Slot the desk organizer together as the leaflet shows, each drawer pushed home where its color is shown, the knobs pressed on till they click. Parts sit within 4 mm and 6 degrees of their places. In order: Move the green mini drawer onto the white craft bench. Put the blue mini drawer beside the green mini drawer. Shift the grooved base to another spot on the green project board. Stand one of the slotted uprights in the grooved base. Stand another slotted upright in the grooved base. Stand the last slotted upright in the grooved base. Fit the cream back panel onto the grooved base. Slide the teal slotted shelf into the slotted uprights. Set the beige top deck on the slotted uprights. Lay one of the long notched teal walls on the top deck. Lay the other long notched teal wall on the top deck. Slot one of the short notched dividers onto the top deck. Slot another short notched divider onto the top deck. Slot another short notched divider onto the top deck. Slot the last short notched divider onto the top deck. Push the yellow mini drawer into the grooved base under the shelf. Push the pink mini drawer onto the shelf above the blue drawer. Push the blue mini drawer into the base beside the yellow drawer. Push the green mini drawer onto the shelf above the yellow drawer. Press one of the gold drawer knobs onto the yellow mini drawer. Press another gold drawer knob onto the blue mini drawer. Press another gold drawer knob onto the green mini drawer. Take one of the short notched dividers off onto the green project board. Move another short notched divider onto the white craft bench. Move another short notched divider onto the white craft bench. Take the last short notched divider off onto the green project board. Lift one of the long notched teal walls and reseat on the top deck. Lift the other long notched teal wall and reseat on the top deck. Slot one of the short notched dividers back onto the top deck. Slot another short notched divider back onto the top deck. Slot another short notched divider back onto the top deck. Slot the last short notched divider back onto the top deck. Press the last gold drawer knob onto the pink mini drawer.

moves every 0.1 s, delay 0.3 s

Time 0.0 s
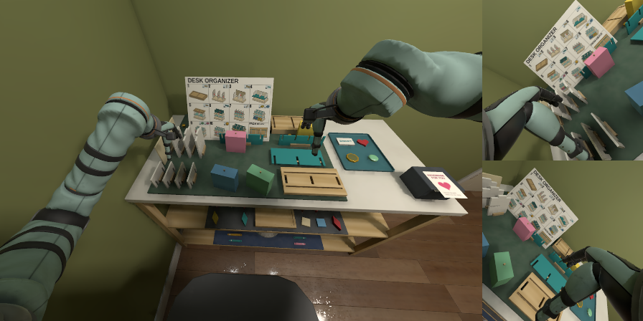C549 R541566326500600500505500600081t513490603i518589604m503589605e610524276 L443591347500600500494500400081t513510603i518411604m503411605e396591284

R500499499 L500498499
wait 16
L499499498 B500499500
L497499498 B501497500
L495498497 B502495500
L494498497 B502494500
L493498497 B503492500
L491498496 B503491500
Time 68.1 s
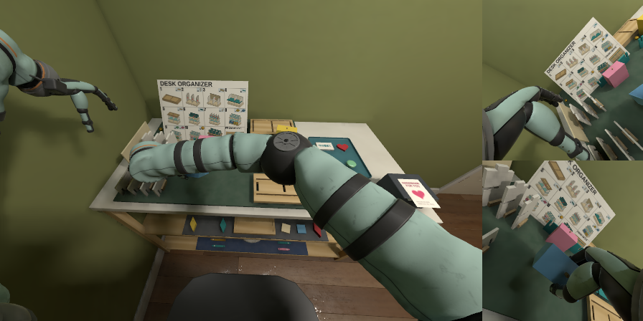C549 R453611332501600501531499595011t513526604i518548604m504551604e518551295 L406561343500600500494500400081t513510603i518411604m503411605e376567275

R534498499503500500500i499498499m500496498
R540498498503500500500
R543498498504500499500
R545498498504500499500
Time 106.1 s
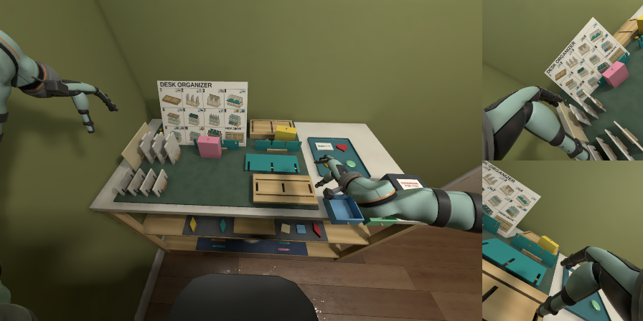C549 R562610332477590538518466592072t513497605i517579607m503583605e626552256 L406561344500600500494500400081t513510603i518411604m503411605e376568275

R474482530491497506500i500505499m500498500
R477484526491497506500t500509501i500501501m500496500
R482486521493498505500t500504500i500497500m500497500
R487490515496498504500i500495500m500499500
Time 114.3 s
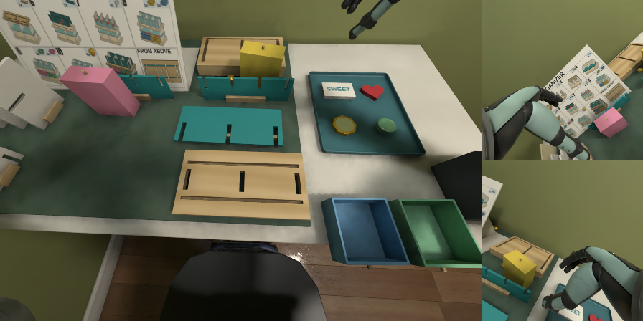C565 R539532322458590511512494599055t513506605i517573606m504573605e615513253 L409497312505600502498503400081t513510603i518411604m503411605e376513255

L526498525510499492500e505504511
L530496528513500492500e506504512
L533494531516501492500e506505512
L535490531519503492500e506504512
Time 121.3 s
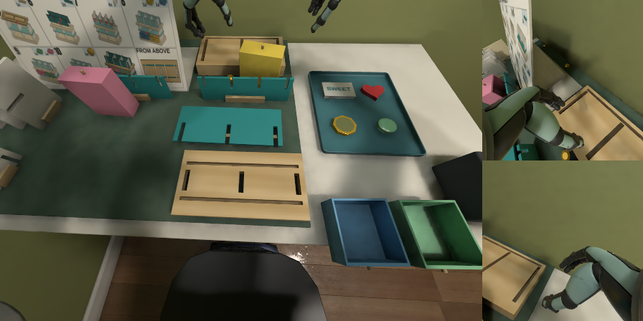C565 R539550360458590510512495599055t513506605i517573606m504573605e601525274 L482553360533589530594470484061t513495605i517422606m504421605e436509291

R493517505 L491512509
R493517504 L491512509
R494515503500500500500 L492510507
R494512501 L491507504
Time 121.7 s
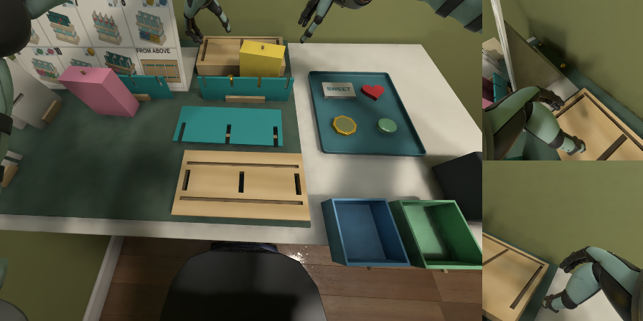C565 R536558365458590511512494599055t513506605i517573606m504573605e598528277 L479559366534589530594470484065t513500605i518422605m504421605e436514293

R495509500 L491504501
R496507499 L493503499
R497507498 L495504499
R498508498 L496506499
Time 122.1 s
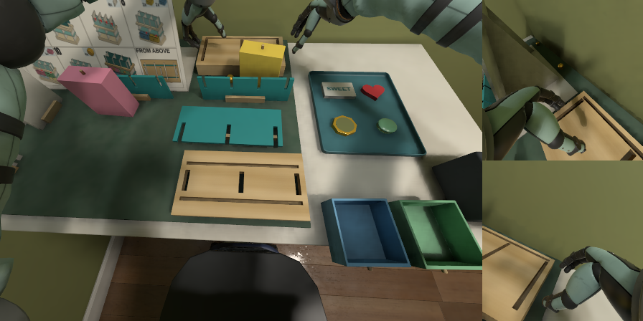C565 R534565366458590510512494599055t513506605i517573606m504573605e596532279 L476564369534589530594470484066t513500605i518422605m504421605e436517294

R498508499 L497507498
R498507499 L498507498
R498507499 L499507498
R498507499 L499506498
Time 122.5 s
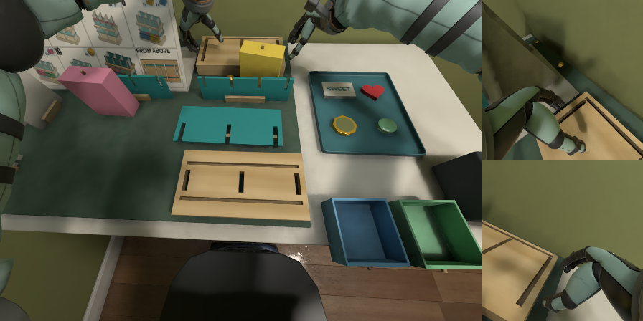C565 R533569366458590510512494599055t513506605i517573606m504573605e595534280 L474566369534589530594470484066t513500605i518422605m504421605e434519294

R499504499 L499504498
R499502498 L499502498
R499500498
hold
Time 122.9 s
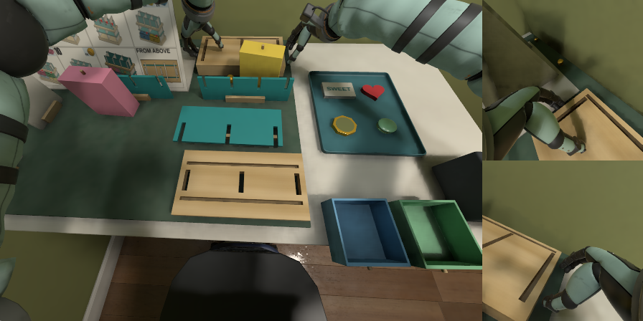C565 R532573366458590510512494599055t513506605i517573606m504573605e595536280 L473570369533589530594470484066t513500605i518422605m504421605e433520295

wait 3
R499497499
hold
hold
R499498498
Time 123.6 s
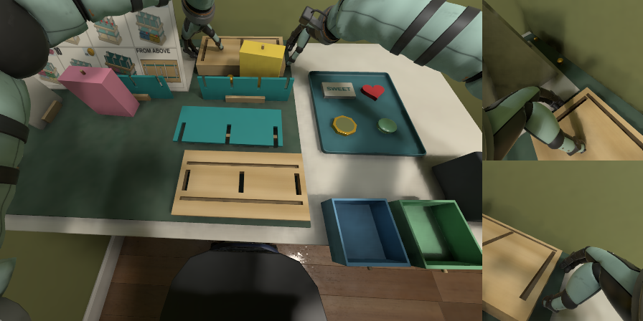C565 R532574366458590510512494599055t513506605i517573606m504573605e595537280 L473571369534589530594470484066t513500605i518422605m504421605e432521295

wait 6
R499500499498500500500 L501498498
R498501499497500500500 L502498497
R498501499497500500500 L502499497
R498500498496500500500 L502498497
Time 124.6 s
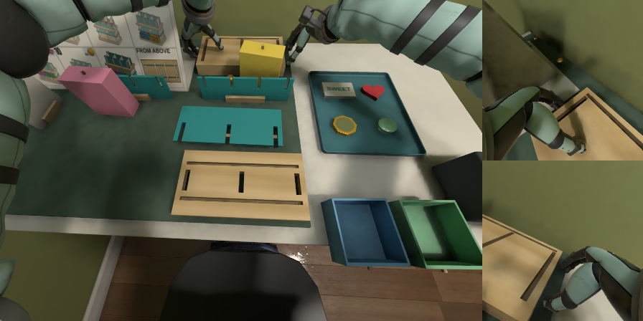C565 R532573366458590510512495599055t513506605i517573606m504573605e595536280 L473571369534589530594470484066t513500605i518422605m504421605e432521295

R498499498
hold
L500499499
hold
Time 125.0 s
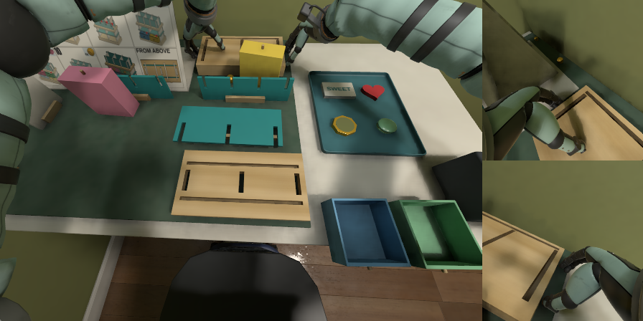C565 R531574366458590505512500599055t513506605i517573606m504573605e593536281 L475571368534589530594470484066t513500605i518422605m504421605e433521295

hold
R497498499 L502498498
R495498499 L504498498
R495498499 L505499498i500500501m500501500
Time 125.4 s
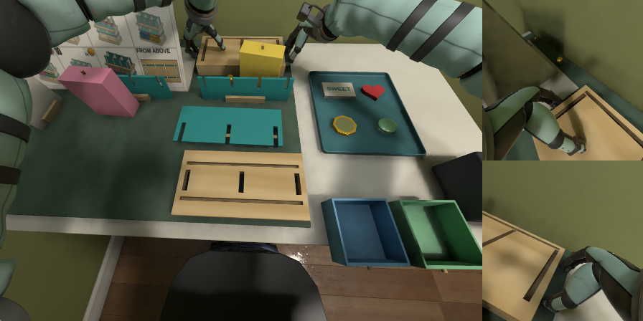C565 R531575366458591505512500599055t513506605i517573606m504573605e593536281 L475571368534589530594470484066t513500605i518422605m504421605e433521295

R494498499i501500500 L505499498i500502501
L504499499m500504500
R495499498t503499500 L503500499i500506501m500506500
R494499498t504499500 L503500498i500508501m500508500
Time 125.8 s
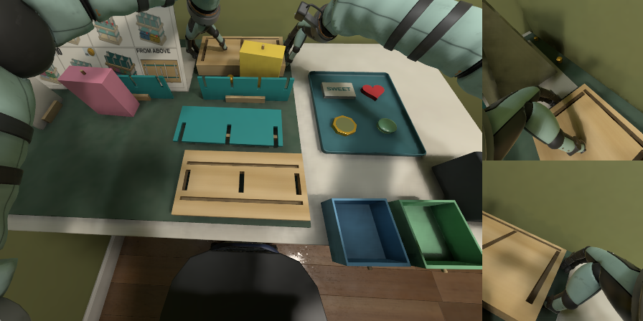C565 R530574366458591505512500599055t511506604i516573606m504573605e592536282 L476571368533589531594470484070t513500605i518417605m504417605e434521295

R494499499 L504500498i500509501m500509500
Rt505499500i503500500 L504500499500501499500i500510502m500510501
Rt506499500 L503499499i500511502m500512501
Rt507499501 Li500512502m500513501
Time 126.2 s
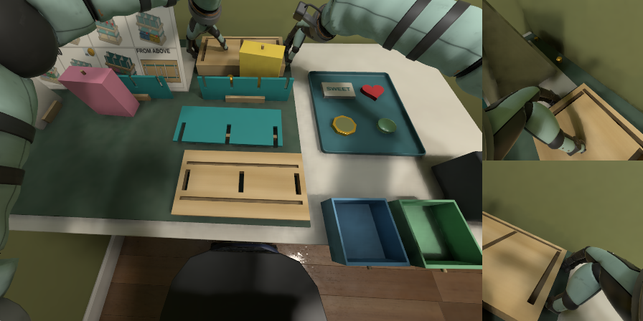C565 R529574366458591505513500599055t510506604i515573605m504573605e591536282 L476571368533589531594471484072t513500605i518416604m503416605e435521295

Rt508499501i504501500 Li500513501m500514500
Li500514501m500514500
Rt509499500 L504500498i501514501m501515500
Ri505501500 Li501514501m501515500
Rt510499500 Li500515501m501515500
Ri505501500 Li500515501m500516499
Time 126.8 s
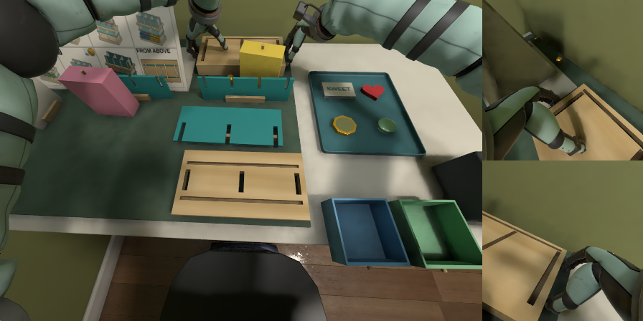C565 R529574367459591505513500599055t510506604i515573605m504573605e591536282 L476571368533589531594471484070t513500605i517417605m503417605e435521295

Rt511500500i506501500 Li500515501
R493498498 Li500516501m500516499
R493497498t511500500i506501501 L505498498m500517499
R494496498t511500500 L506496498i500517501
R494494498t512499501i506500501 L506495498m500517499
R494493497 L507494497i500517501m500517499
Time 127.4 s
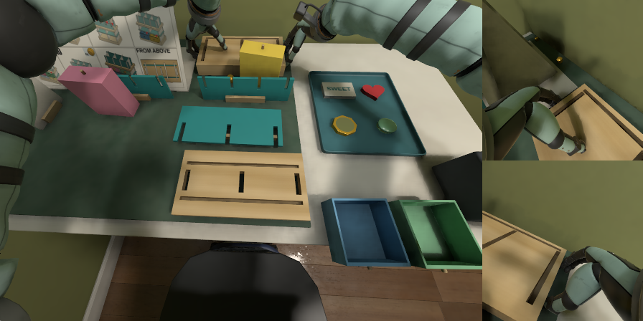C565 R530574366459591505513500599055t511506604i517573605m504573605e592536282 L476571368532589531594471484069t513500605i518419605m503419605e435521295

R495492497 L507493496i500517501m500517499
R495492497t513498500 L507493496m501518499
R495492497t506500500i502499500m500499500 L507494497i500517501
Rt503505500i500496500m500498500 L507496497
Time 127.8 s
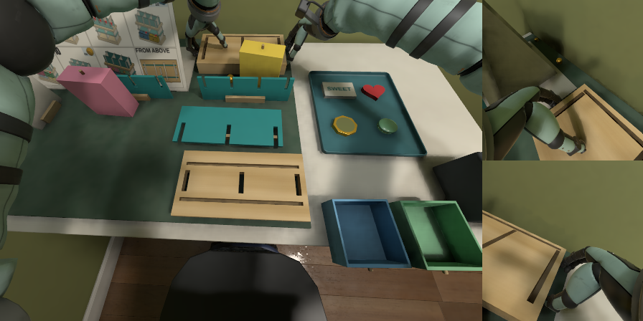C566 R531573366459591505513500599054t511507605i518574606m504573605e592535281 L476570368533589531594471484068t513500605i518420605m503420605e435520294

R494495497t503509500i500494500m500496500 L507497497
Rt504507500m500497500 Lm500515498
Rt506503500m500499500
Rt506500500i504495500m500501500
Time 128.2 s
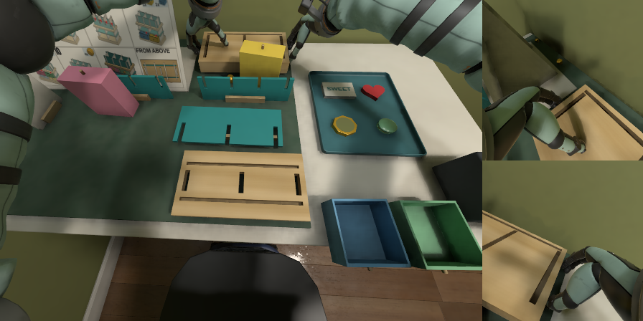C565 R531572366459591505513500599052t508509604i515575605m504572605e592535281 L477568368533589531594471484065t513500605i518423606m504423606e436519294

Rt506498500 L504497498i500513500m500513498
Rt506497500i504496500m500501500
Rt506496501i504497501m500501500 Li500512500m500512498
Li500511500m500511498
hold
Ri504498500 Li500510500m500510498
Rt506496500
Rm500501500 Li500510500m501510499
hold
Li500510501
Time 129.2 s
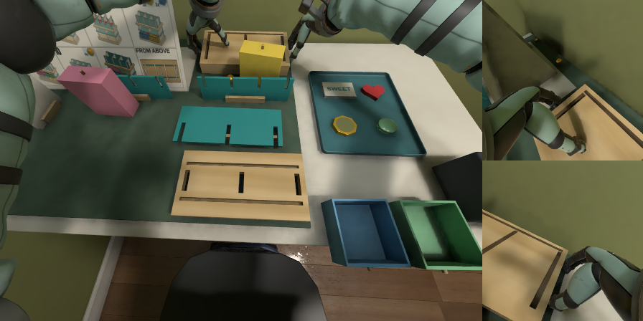C565 R531572366459591505513500599050t507511604i513574605m503572605e593535281 L477568368533589531594471484064t513500605i518423606m503423605e436519294

Lm500510500
Li500510501
Lm500510500
Li500510500
hold
hold
hold
Lm501510499
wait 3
Lm500510499
hold
R495495498 L504496498
R495494498500499501500 L506495498500501499500i501510501
R497490498499499500500 L507493498499501499500
R498488498499499500500 L509491499499501498500
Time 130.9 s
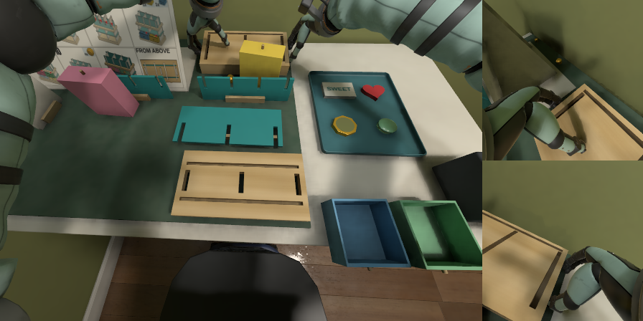C565 R531572366459591505513500599052t507509604i514574605m503572605e592535281 L478568368533589530594470484066t513500605i517421605m503421605e436519294

R500486498498499500500 L510489499498501498500i500511501
R501484499498499499500 L511488499498501498500
R500481499498499499500 L510486499498501498500i500512501m500512500
R499480498 L509483498
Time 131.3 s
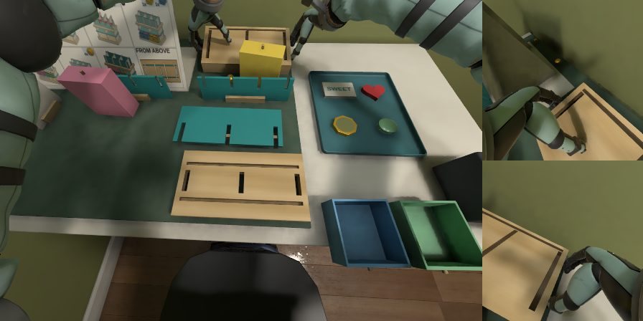C565 R533569366460591504514502599053t507508604i513575605m503573605e592533281 L480566368534589529594469484067t513500605i518420605m503420605e438519294

R497477498499499500500 L508480498499501498500m500513500
R496474498 L507477497i500513501
R495473497500499501500 L506474496
R495471496 L505473496
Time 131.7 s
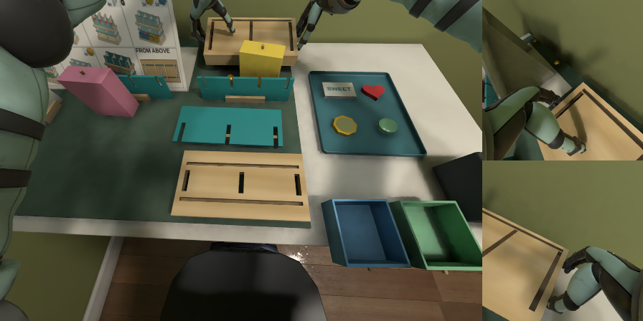C565 R535563367461592501514505599054t506508604i513575605m503573605e591530281 L482561369536590526593467485068t513500605i518420605m503420605e444517293

R494471496 L505472496i500514501m501514499
R494471497 L505472496m501515499
R494473496 L505473494
R494474493 L504476492i500515501
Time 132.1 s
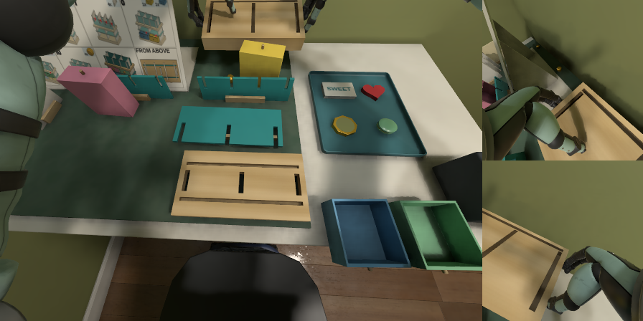C565 R536552367462592500514505599054t506508604i513576605m503573605e590526281 L483550369536590525593467485068t513500605i518420605m503420605e448513292

R492478489 L503480487
R491483484 L502485482m500515498
R490488479 L501490477m500516498
R490492475 L500494474i499515500
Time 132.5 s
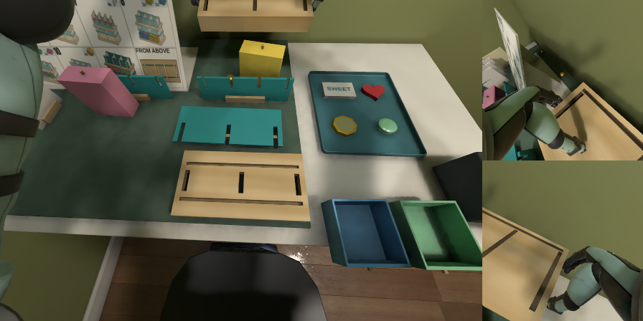C565 R536542365462592501515505599054t506508604i513576605m503573605e588521281 L483540368536590526593467485067t513500605i518420605m504420605e453509289

R490494473 L500496472
R490495472 L500496472
R489495472 L500496472
R490495472 L500496472
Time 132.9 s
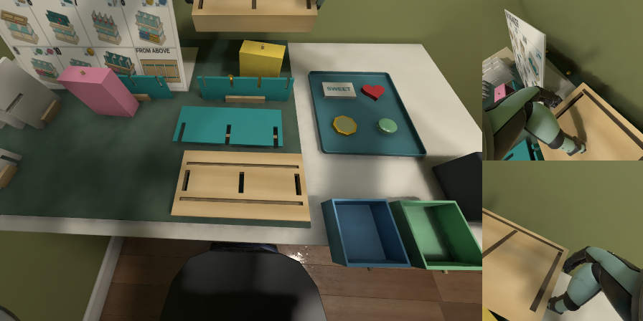C565 R535539357462592501515505599054t505508604i513576605m503573605e593518278 L482537360536590526593467485066t513500605i518421605m504421605e442502288

R490496474 L500496474m500515499
R491496478 L501496478i500514501
R492496484 L502497483
R493497488 L503498489
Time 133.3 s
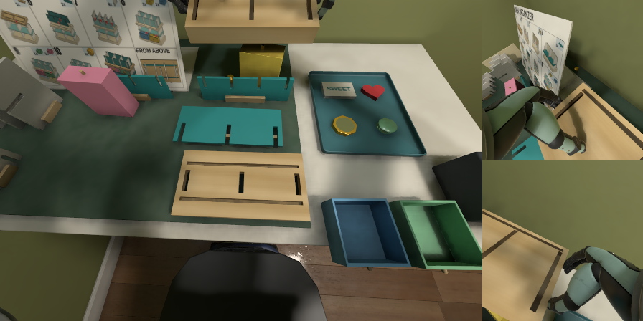C565 R533538346462592501515505599054t505508604i513576605m503573605e599517273 L480537349536589526593467485066t513500605i517422605m503421605e432498285

R493497493 L503498493
hold
hold
L504497498i501514501
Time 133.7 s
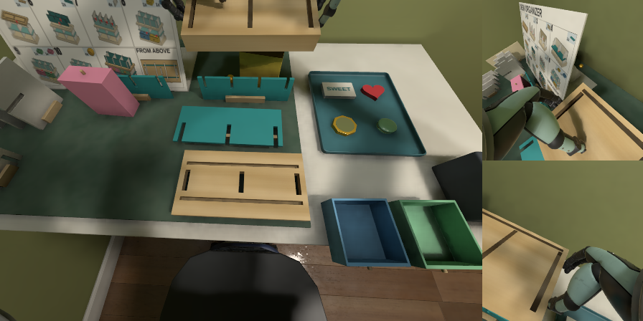C565 R533538341462592501515505599054t505508604i513576605m503573605e601516270 L479536343536590526593467485066t513500605i517422605m503421605e427497284

hold
L504497498
hold
Li500514500
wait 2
Lm501514499 B498503500
B493509500
B486516500
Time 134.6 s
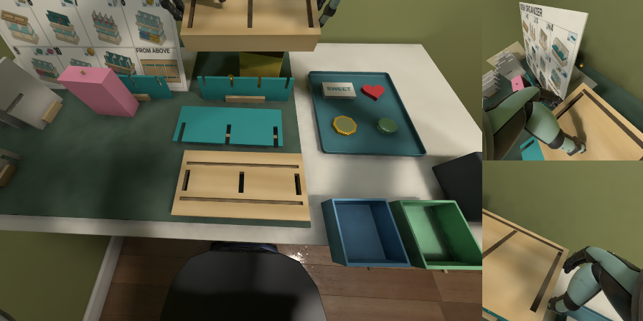C565 R532538341462592501515505599054t505508604i513576605m503573605e601516270 L479536343536590526593467485066t513500605i518422605m503421605e427497284

B480523500
B475530500
R492496495 B470536501
Lm500514499 B465541501
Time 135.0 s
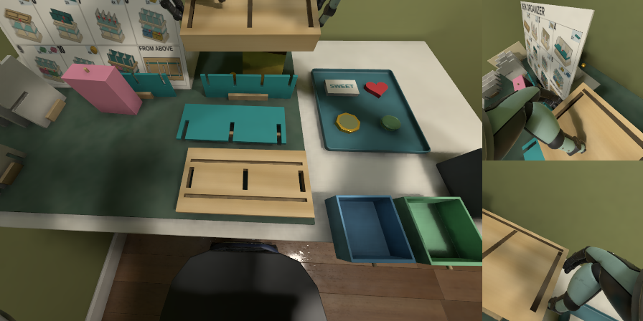C566 R532538341461592500514506599054t505508604i513576605m503573605e600515269 L479536343536590525593467486066t513500605i518422605m504421605e425496282

B462545501
B460549500
B457551500
B456552501
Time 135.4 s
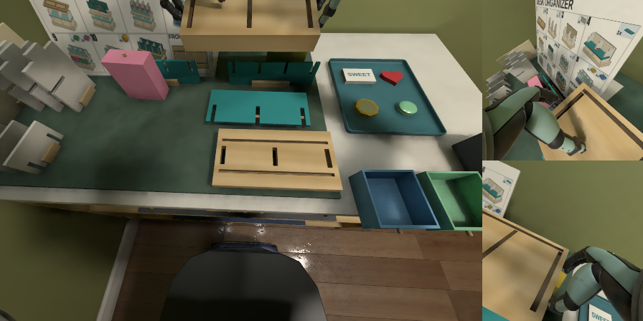C566 R532538341462592501514505599054t505508604i513576605m503573605e601515270 L479536343536590525593467485066t513500605i518422605m504421605e426496283

B457552501
B458550501
B459548501
B462545501
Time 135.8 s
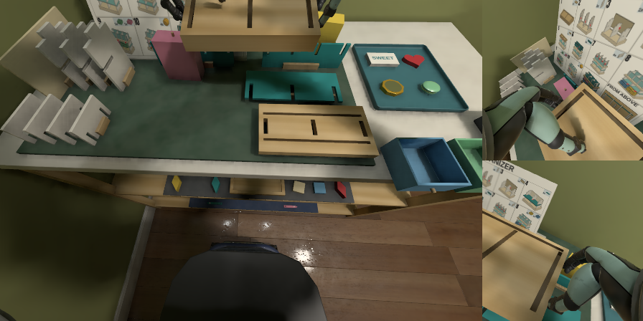C565 R532538341462592501515505599054t505508604i513576605m503573605e601516270 L479536343536590526593467485066t513500605i518422605m504421605e427496283

B466541500
B470536500
B474530500
Li499513501 B480524501
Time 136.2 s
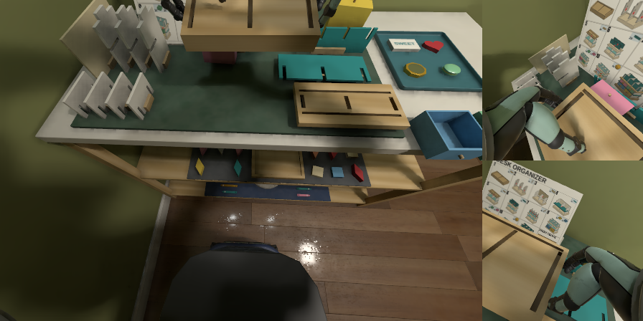C565 R533538341462592501515505599054t505508604i513576605m503573605e602516271 L479536343536590526593466485066t513500605i518422605m504421605e427497284

B486517501
B493509500
Lm500514499
Li500514500
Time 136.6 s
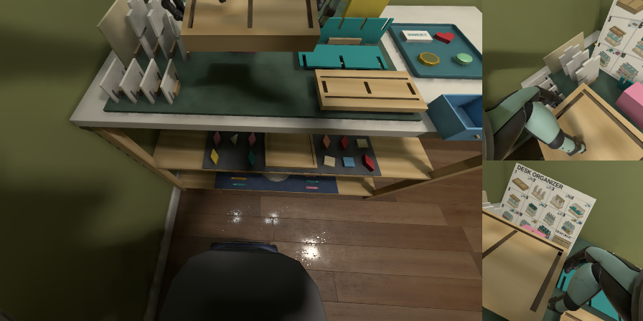C565 R533538341462593501515505599054t505508604i513576605m503573605e602516271 L479536343536590526593466485066t513500605i518422605m504421605e428497284

hold
hold
hold
hold
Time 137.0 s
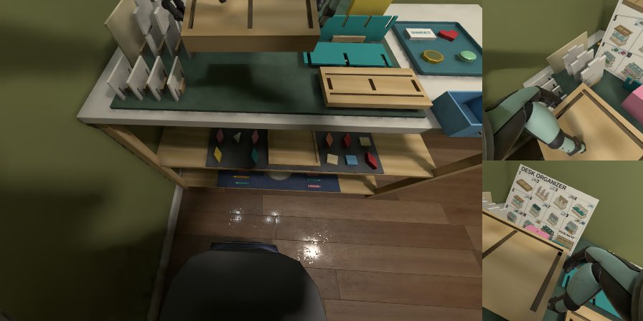C565 R532538341462592500515506599054t505508604i513576605m503573605e601516270 L479537343536590525593467485066t513500605i517421605m503421605e427497284

Li501514501
hold
hold
hold
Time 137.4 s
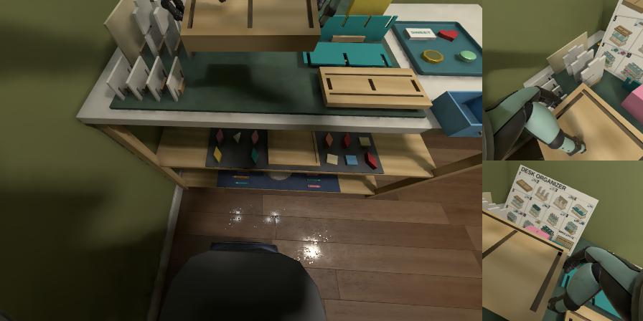C565 R532538341462592501514505599054t505508604i513576605m503573605e602516270 L479536343536590526593467485066t513500605i517421605m503421605e427497284

R494497497 L503498497
R494500497 L503501497i500514500
R494505498 L503506498m501513498
R494510498 L503510499
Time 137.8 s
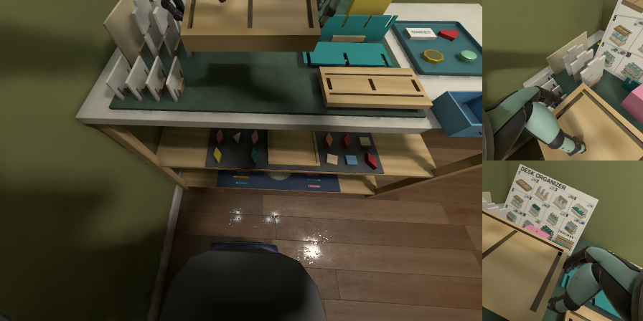C565 R532538341462592501514505599054t505508604i513576605m503573605e601516270 L479536343536590525593467485066t513500605i518421605m503421605e427497283

R494515498 L503514499
R494518498 L503518498
R494519497500499501500 L503520499500502499500m500512499
R494520497 L503521499
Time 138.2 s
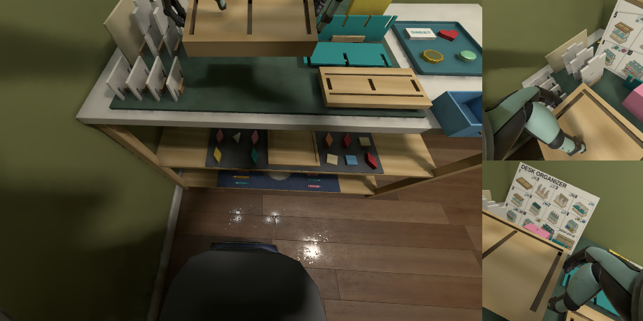C565 R532541341462592501514505599054t505508604i513576605m503573605e602517270 L479540343536590526593467485066t513500605i518422605m504422605e426498284

R494521497500499501500 L503520499i500512501
R494520498 L503520499
R494520498 L503520498
R494521498 L503521498
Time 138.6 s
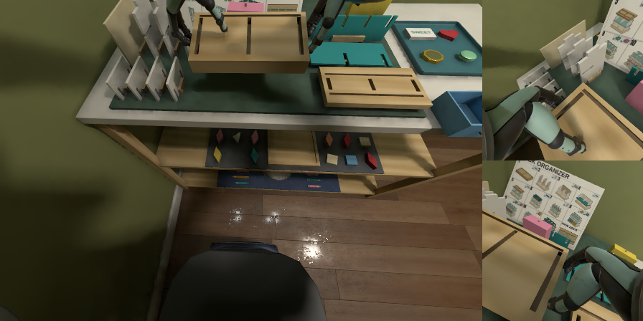C565 R532551341462592501515505599054t505508604i513576605m503573605e603521271 L479549344537590525593466484065t513500605i518422605m504422605e424503287

R494519498 L503520499m500511500
R494517498 L504516499
R494513496500500501500 L504512498
R495507496 L503508498
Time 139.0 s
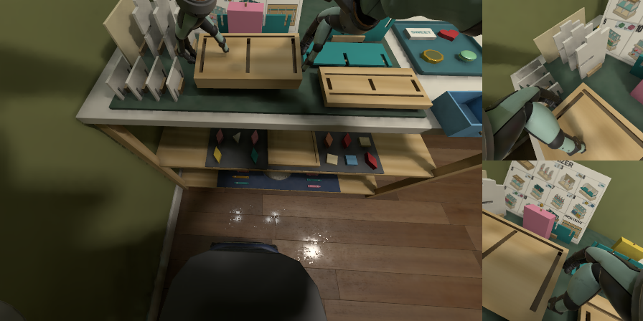C565 R532561341462592501515505599054t505508604i513576605m503573605e604526271 L479559344537590525593466484066t513500605i518422605m503422605e423508289

R495503497 L503503498m501512499
L504500498i500513500
L504498498
hold
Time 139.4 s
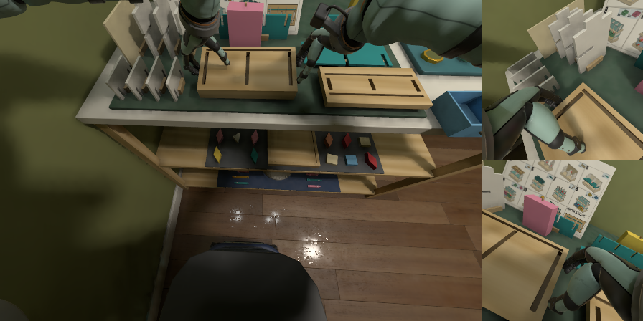C565 R532568341462592501516505599054t505508604i513576605m503573605e605529271 L479566344537590525593466484066t513500605i518421606m503421605e422512290

hold
L504498498
R495500498 L503499498
R495501498 L503501498
R495502498 L504502498m500511499
R495502498 L504501498m499511499
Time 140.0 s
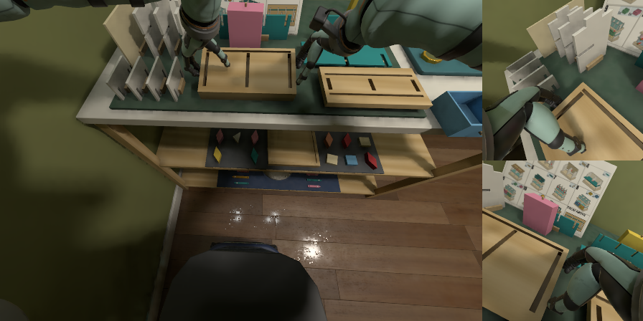C565 R532568341462592501516506599054t506508604i513576605m503573605e605529272 L479567344537590525593466484066t513500605i518422605m504422605e422512291

R500498498500500500500 L499498498500500500500i499511501
hold
Lm500508500
Li499507500m500506500
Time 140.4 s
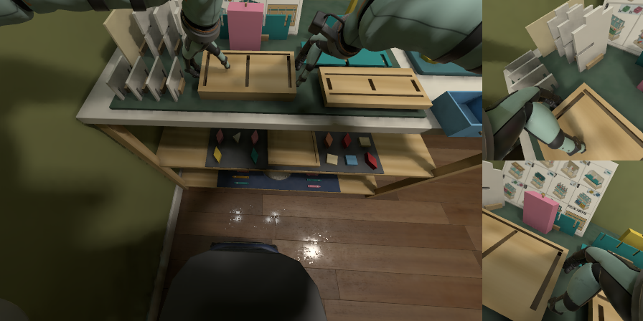C565 R532570341462592500516506599055t506508604i513576605m503573605e605530272 L479568344537590525593467484065t513500605i518422605m504422605e422513291

R497497499 Li499506500m500505500
Li500505500m500504500
R496498498 L502499499
R496500498 L502500499i500504500m500503500
R496501499 L502501498i500504500m501503500
R496502499 L502503499i500503500m501502500
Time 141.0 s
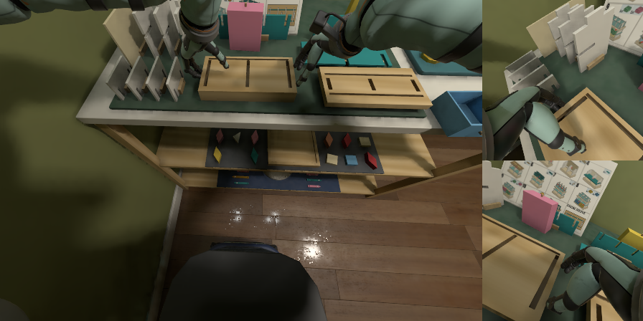C565 R533570341462593500516506599054t507507604i515574605m503573605e605530271 L478568344536590525593467485063t513500605i517425606m503425605e422513291

R496504499 L502504499
R495505499 L502504499m500502500
R495504499 L502503499i500503501
R495503498 L501502499
